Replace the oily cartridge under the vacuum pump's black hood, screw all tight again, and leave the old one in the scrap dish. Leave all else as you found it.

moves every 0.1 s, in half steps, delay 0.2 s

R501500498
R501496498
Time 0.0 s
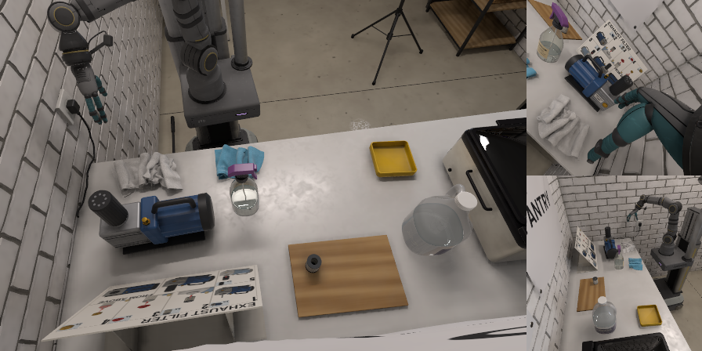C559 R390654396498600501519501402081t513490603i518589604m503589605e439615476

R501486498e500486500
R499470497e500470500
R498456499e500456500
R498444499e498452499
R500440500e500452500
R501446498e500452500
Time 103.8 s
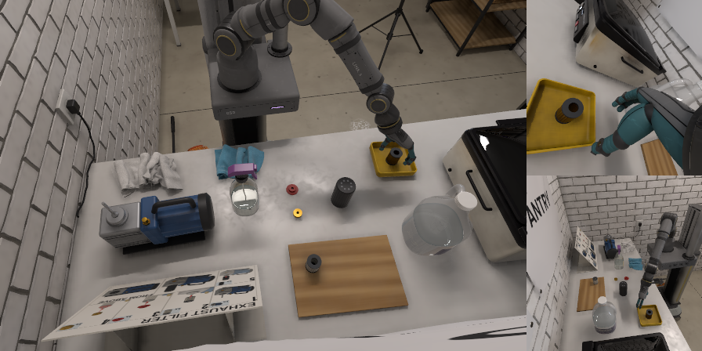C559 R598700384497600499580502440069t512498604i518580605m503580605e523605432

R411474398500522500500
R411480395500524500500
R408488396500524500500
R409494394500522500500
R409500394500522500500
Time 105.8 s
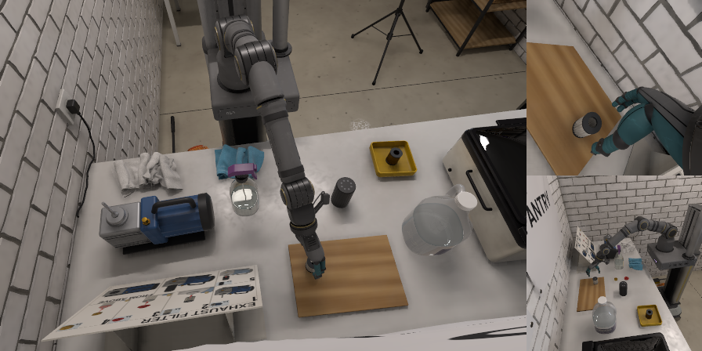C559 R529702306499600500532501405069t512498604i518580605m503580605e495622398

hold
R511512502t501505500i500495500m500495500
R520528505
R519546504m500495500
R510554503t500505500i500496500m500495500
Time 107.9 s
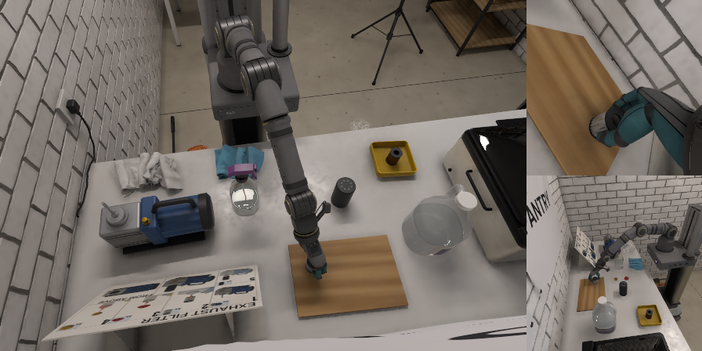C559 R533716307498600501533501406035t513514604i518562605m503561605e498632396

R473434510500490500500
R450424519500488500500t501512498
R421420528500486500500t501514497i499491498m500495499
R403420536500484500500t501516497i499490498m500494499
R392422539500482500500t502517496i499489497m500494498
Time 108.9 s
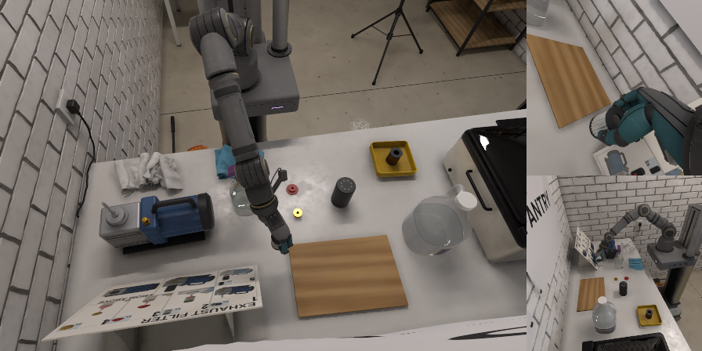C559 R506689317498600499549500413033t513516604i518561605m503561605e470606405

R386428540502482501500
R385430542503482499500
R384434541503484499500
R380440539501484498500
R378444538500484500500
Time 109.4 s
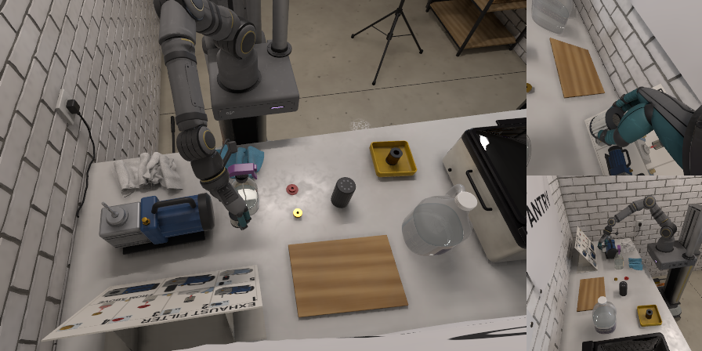C559 R481673326498600500560501420033t513516604i518561605m503561605e453598419

R376446539501482498500
R377450540503482499500
R383454538503484499500
R402464533500488500500
R425476526500490500500
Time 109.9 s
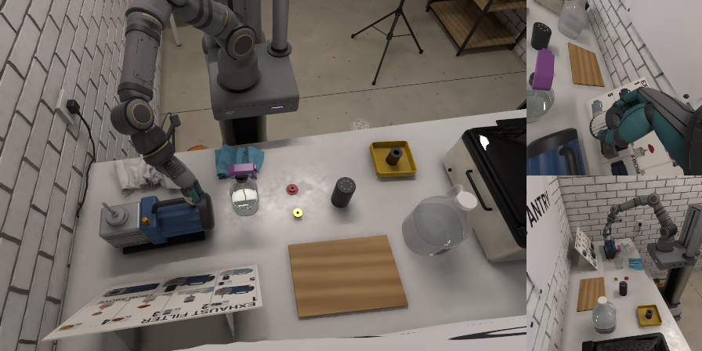C559 R454660335498600499570501429033t513516604i518561605m503561605e443597429

R457488514
hold
hold
R500500500
Rt499517497
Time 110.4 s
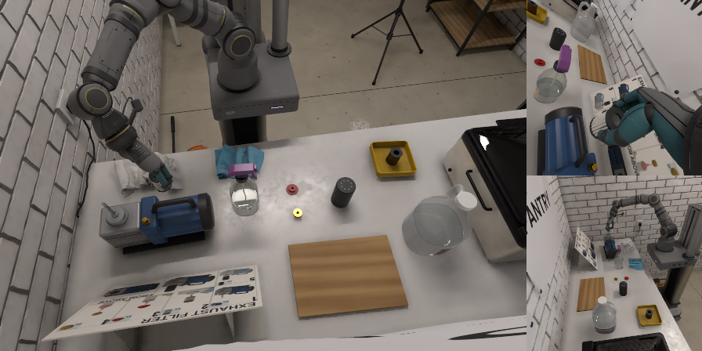C559 R439655341498600499575501434033t513516604i518561605m503561605e439599431

hold
hold
hold
R503500499
Rt502517496
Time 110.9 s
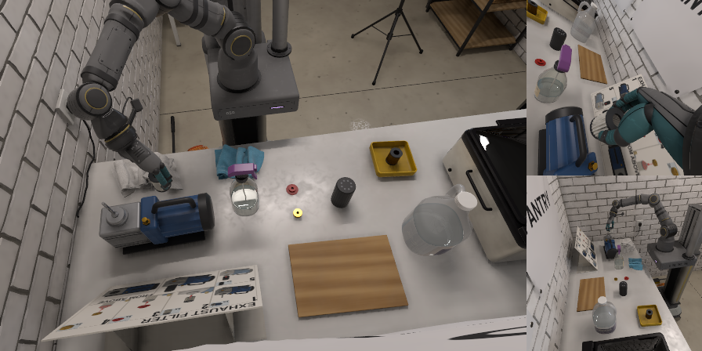C559 R439655341498600499575501434033t512516605i518561605m503561605e439599431

hold
hold
B500499500
B500492500
B501478500
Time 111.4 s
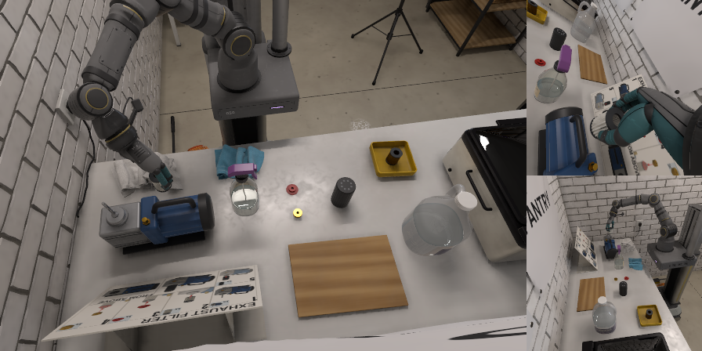C559 R439655341498600499575501434033t512516605i518561605m503561605e439599431

B503463500
B503451500
B503444501
B504442501
B504446500
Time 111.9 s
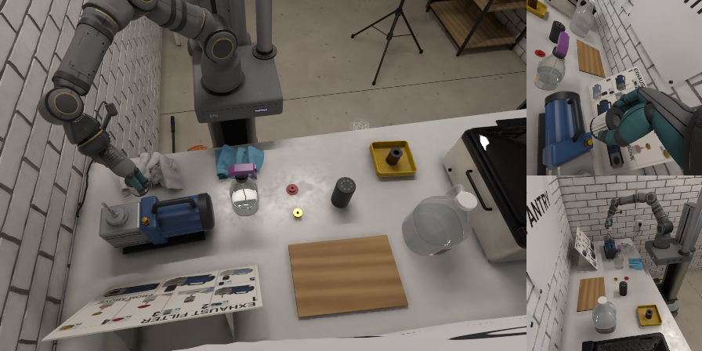C559 R422655337498600500575501434033t512516605i518561605m503561605e425599429

B503454500
B502466500
B501482500
hold
hold
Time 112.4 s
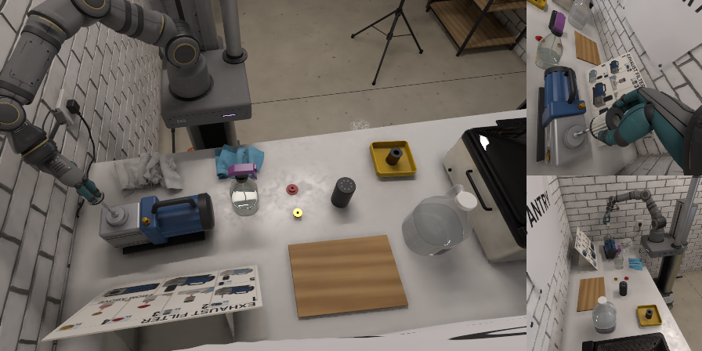C559 R398655332499600500575501434033t512516605i518561605m503561605e400599423

hold
hold
hold
hold
R502502501
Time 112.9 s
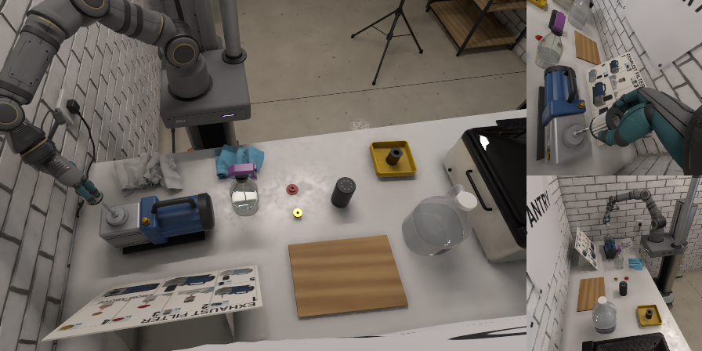C559 R399655332498600499575501434033t512516605i518561605m503561605e398599423

R504522500
R508542502503500499500
R509562501
R504570500
R501572498
R498572499
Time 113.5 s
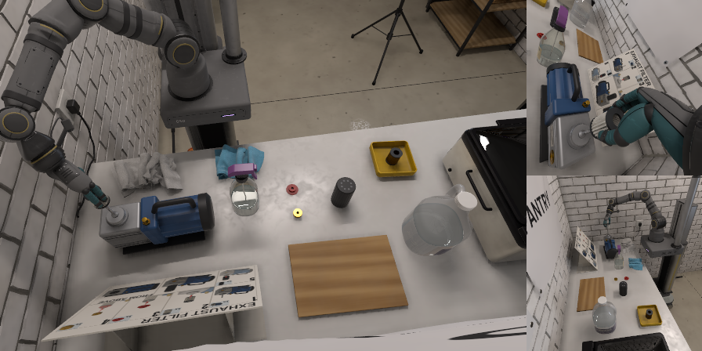C559 R400663333499600501575501434033t512516605i518561605m503561605e397600422

R498564499
R501552498
R503538499
R501528498
R501516498t503517496
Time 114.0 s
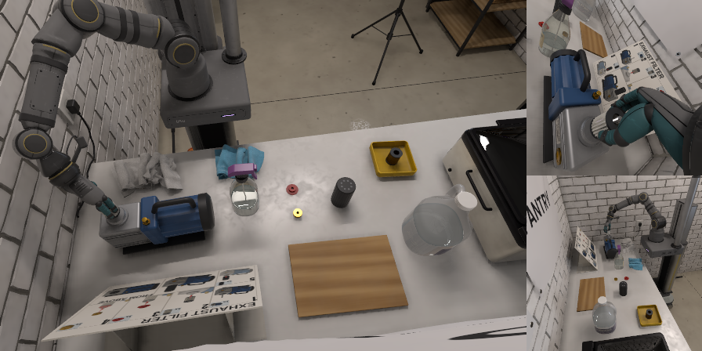C559 R400678332499600501575501434033t512516605i518561605m503561605e394605420

Rt502513497i500492498m500495499
R500500500500498500500t500504500i500497500m500498500
Rt499499500i500501500m500501500
Rt499499500m500502500
Rt499499500i500502500m500502500
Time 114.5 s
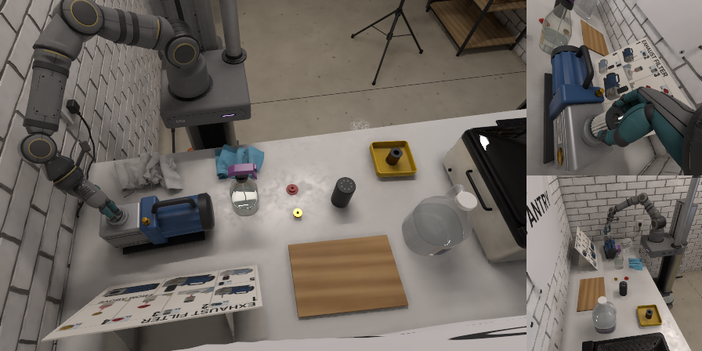C559 R400681332499600501576501435034t513515605i518562606m503562605e393607419

Rt500498500i500502500m500503500
Rt500495500i500506500m500505500
Rt500490500i500511500m501510500
Rt500489500i500513500m501512500
hold
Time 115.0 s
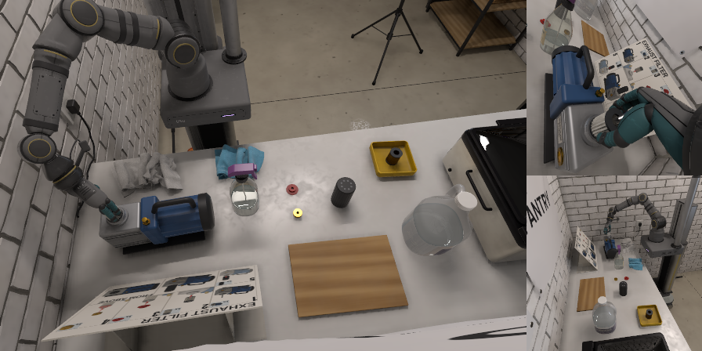C559 R400681332499600501576501435043t513511605i518566606m503566605e393607419

hold
R500472500500506500500
R500442500500514500500
R502414501500520500500
R504402500500524500500t500502500i500498500m500497500
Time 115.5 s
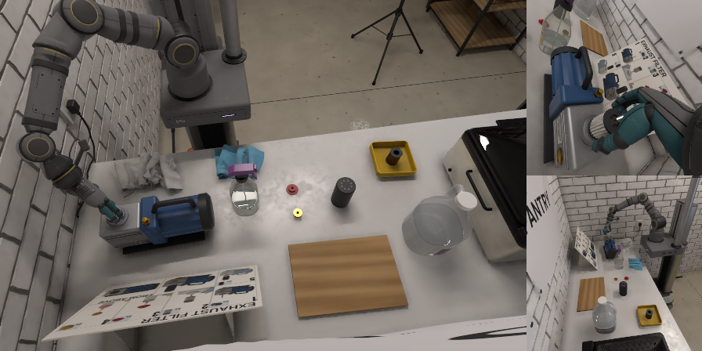C559 R400678332499600501574501433063t512501605i518578606m504577605e393606420

R519390499500530500500t500504500i500496500m500495500
R539386500500534500500
R577412499500536500500t500504500i500496500m500495500
R608444498500536500500t500504500i500496500m500496500
R632470500500534500500i500496500
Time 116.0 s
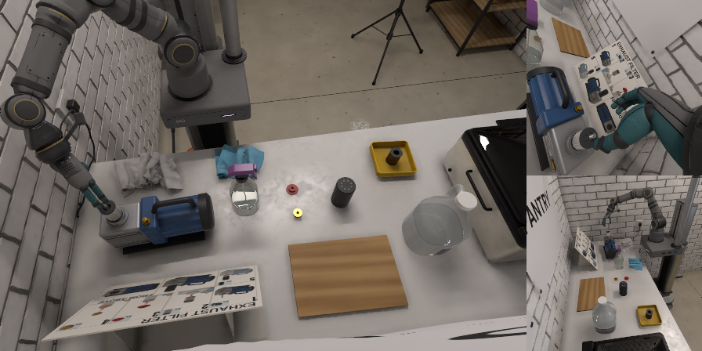C559 R404655332499600501558501418057t513504605i518574606m504573605e403594426

R640478502500534500500t500501500i500501500m500499500
R643480504500532500500t500504500i500498500m500498500
R641480503500532500500t500501500m499500500
R640482502498534499500t500503500m500499500
R639482500498534499500t501509499i499494499m500497499
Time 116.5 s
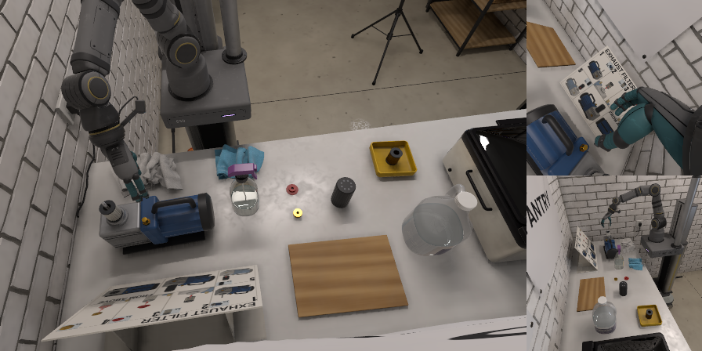C559 R434648333498600501533502406049t513508605i518571606m504569605e425583433

R640482498499534497500t500500499i499500500m500501500
R640484498501534498500t500498500i500501500m500501500
R640492502500534500500
R638502509498532499500
R634520520498528499500
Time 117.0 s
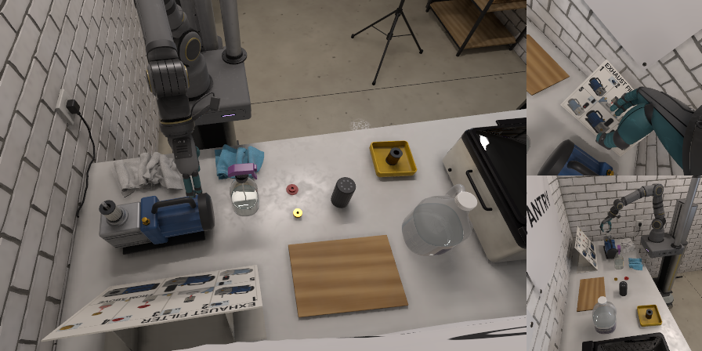C559 R465644333499600502508502400046t513510604i517569605m503569605e435582433

R627540532498526499500
R613562545500520500500e534520453
R599580553498516499500e534522457
R579594560
R567602564498504499500
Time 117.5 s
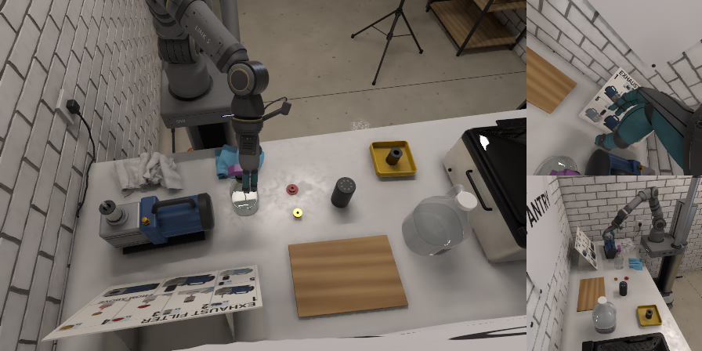C559 R494652340499600502488501401048t513509605i518569605m503569605e442585423

R558606568
R555608569
R551610571
R548612569
R544614567
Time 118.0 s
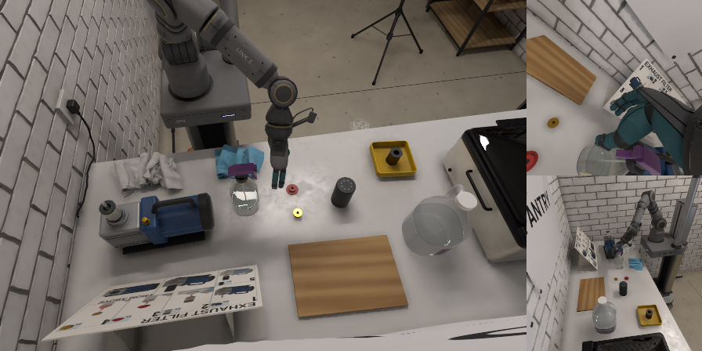C559 R509676355499600501485500401048t513509605i518569605m503569605e451590416

R540616563
R534622552e563566463
R526624538
R515608522
R506582510500500500500
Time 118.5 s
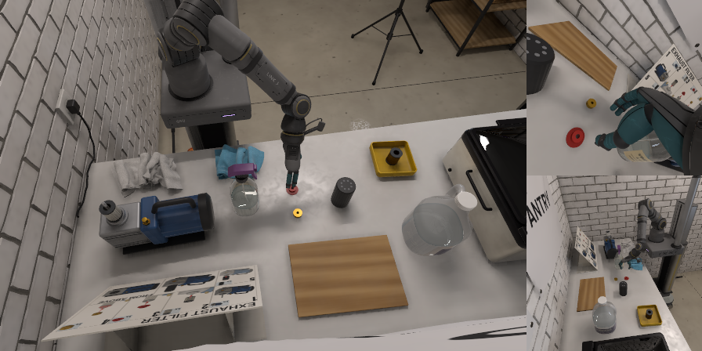C559 R519703369499600501485501401048t513509605i518569605m503569605e465601409

R501546503
hold
hold
hold
hold
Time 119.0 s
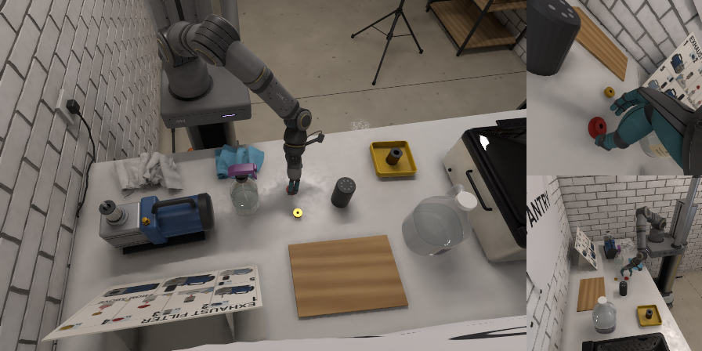C559 R521717371498600501485500401048t513509605i518569605m503569605e473612404

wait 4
R497498498
hold
hold
hold
R496514500t500503500i500497500m500497500
R494528499t500505500i500495500m500495500
R494538499t500505500m500495500
R498536499t500505500i500495500m500495500
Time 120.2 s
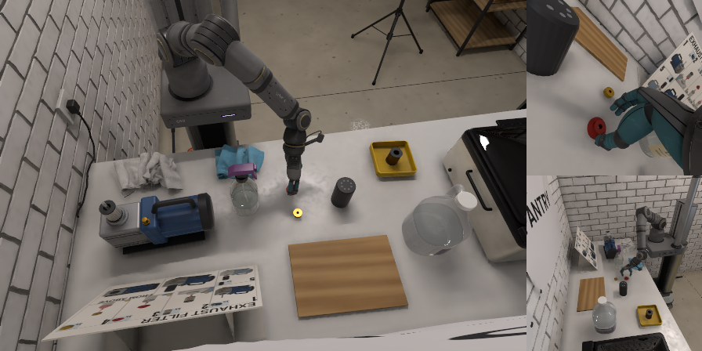C559 R521717371499600501485500401047t513509605i518569605m503569605e472612404

R498524499t500504500i500495500m500495500
Rt500504500i500495500m500495500
Rt500504500i500495500m500495500
R498498499501498498500t500505500i500494500m500495500
Rt500505500i500494500m500495500
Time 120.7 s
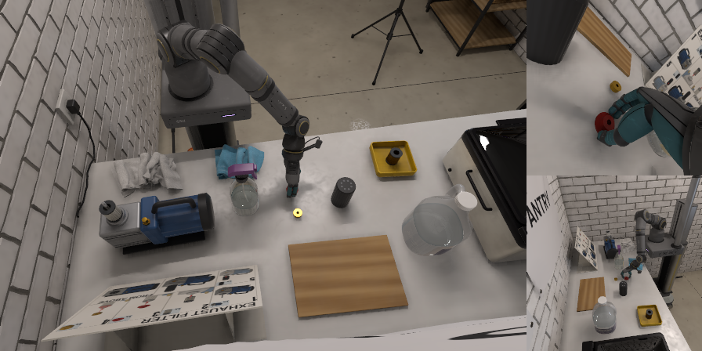C559 R520724370498600501485501401033t513516605i518561605m503561605e475616403

Rt500505500i500494500m500495500
Rt500505500i500494500m500495500
Rt500503500i500496500m500495500
R497500501t500500499i500499500m500495500
Rt500503499i500497499m500499500
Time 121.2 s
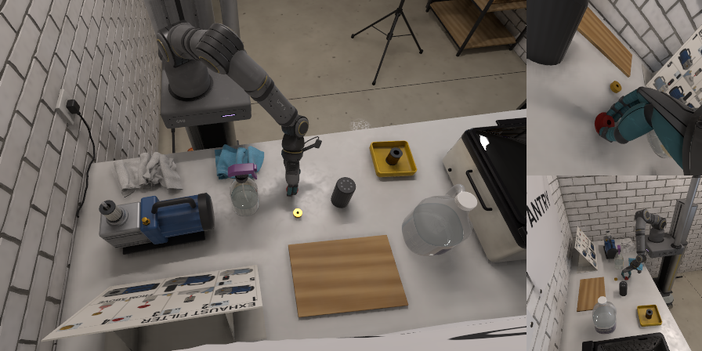C559 R520724370499600501486501401020t513521605i518554606m503554605e474616403

Rt500509498i500494498m500499499
Rt501514497i499492497m500498498
Rt501516496i499490497m500497498
R498488499500502500500m500496498
R498470499500508500500
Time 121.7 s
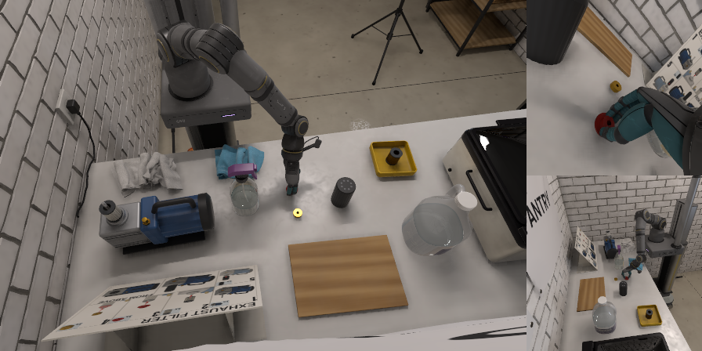C559 R520724371499600501486501401017t512522605i518552606m503552605e474616403

R493444484500516500500
R483422462500526500500
R470406436500534500500
R460398417500540500500
R457396406500542500500e456474493
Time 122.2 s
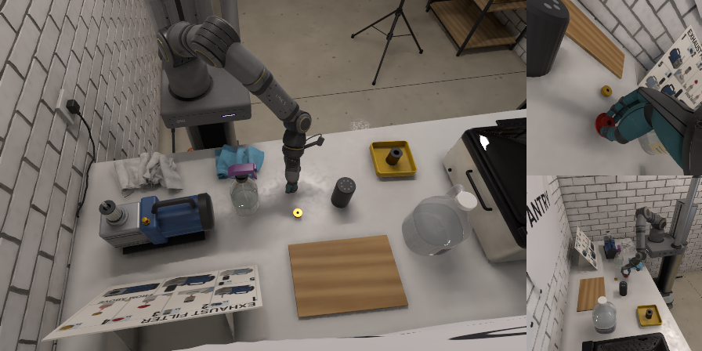C559 R519716368499600501477501403017t512523604i518552606m503551605e472611404

R457396403502542501500
R457396403502542501500
R454396404500542500500
R453398406499540502500
R450398404499540502500
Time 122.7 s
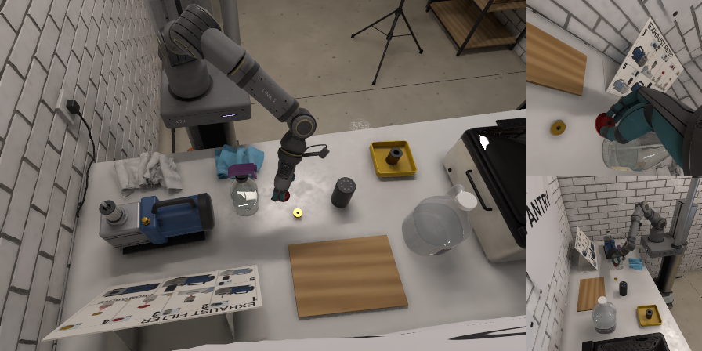C559 R510692348500600502447501415017t512523604i518552606m503551605e463605403

R442404409500540500500
R426410416500538500500
R406420431500534500500
R387430448499528502500e456488493
R372446470497522501500
